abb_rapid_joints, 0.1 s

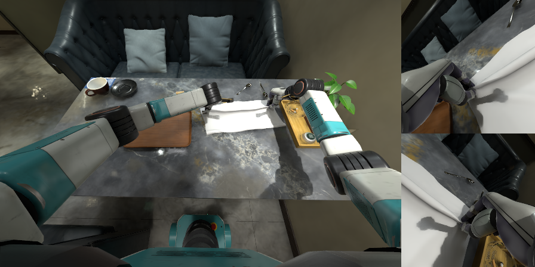R joints 34 33 -16 67 42 -57 -10, 632 -365 32, 0 0 -100, 99 15 0, 0, tips 16 39 123, 24 52 120, 8 50 124, -8 29 68, -17 31 59. L joints 57 11 -77 75 19 -74 76, 597 -28 31, 0 0 -100, -99 -14 0, 0, tips 16 -38 123, 23 -52 120, 9 -51 125, -8 -28 65, -17 -31 57. Torso joints 409. Camera 115 1 563, 53 1 -85, 2 -100 0
T_ROB_R: MoveAbsJ [34.2,33.2,-16.2,67.1,42.3,-56.8,-9.9], vmax, fine, tool0;
T_ROB_R: g_MoveTo 0.0;
T_ROB_R: Set_thumb [16.5,38.7,123.1];
T_ROB_R: Set_index [23.9,51.7,120.3];
T_ROB_R: Set_middle [8.5,50.4,124.5];
T_ROB_R: Set_ring [-8.0,28.6,68.4];
T_ROB_R: Set_little [-16.6,30.7,58.5];
T_ROB_L: MoveAbsJ [56.8,11.3,-77.0,74.9,18.7,-73.6,75.8], vmax, fine, tool0;
T_ROB_L: g_MoveTo 0.0;
T_ROB_L: Set_thumb [15.7,-37.7,123.3];
T_ROB_L: Set_index [23.4,-51.8,120.3];
T_ROB_L: Set_middle [8.5,-50.6,124.6];
T_ROB_L: Set_ring [-7.7,-28.5,65.4];
T_ROB_L: Set_little [-16.9,-30.5,57.2];
Set_torso [409.3];

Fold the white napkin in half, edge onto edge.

T_ROB_R: MoveAbsJ [33.8,34.3,-15.8,69.9,42.5,-58.8,-8.7], vmax, fine, tool0;
T_ROB_R: Set_thumb [16.7,56.5,115.7];
T_ROB_R: Set_index [22.4,46.1,118.0];
T_ROB_R: Set_middle [5.7,40.5,119.5];
T_ROB_R: Set_ring [-8.0,28.1,64.4];
T_ROB_R: Set_little [-16.4,30.8,57.5];
T_ROB_L: MoveAbsJ [58.1,12.2,-77.4,77.5,19.9,-75.6,76.3], vmax, fine, tool0;
T_ROB_L: g_MoveTo 0.6;
T_ROB_L: Set_thumb [16.8,-55.7,116.1];
T_ROB_L: Set_index [22.3,-46.9,118.5];
T_ROB_L: Set_middle [5.5,-39.8,119.4];
T_ROB_L: Set_ring [-7.8,-28.5,63.2];
T_ROB_L: Set_little [-16.1,-30.6,57.9];
